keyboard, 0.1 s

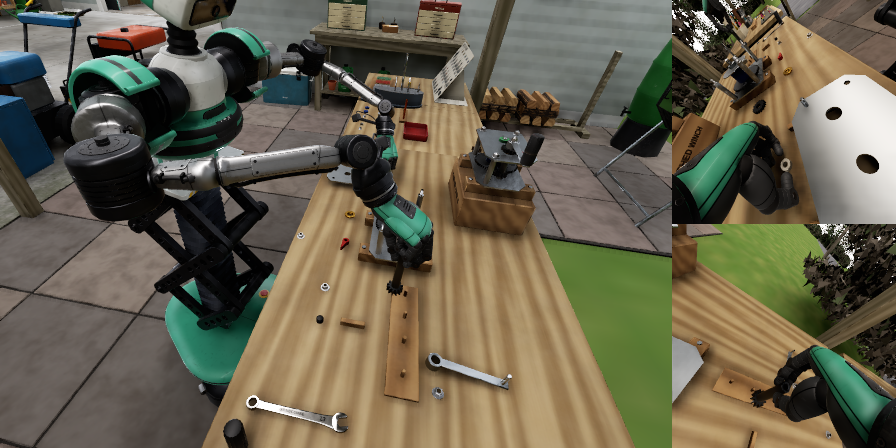R 144 424 445, 0 100 0, 94 0 -35, 7, tips 16 35 124, 24 57 125, 7 58 125, -10 43 56, -22 41 51. L 175 592 1026, 0 100 0, 1 0 100, 15, tips 17 -25 106, 18 -67 107, 6 -44 74, -10 -40 66, -21 -39 59. Base. Camera 1447, 3 62 78, 100 -5 0

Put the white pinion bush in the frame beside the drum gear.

R> x7 L> f2 thumb 0 3 1 index -1 -4 1 middle 0 0 2 ring 0 0 2 little 0 0 1
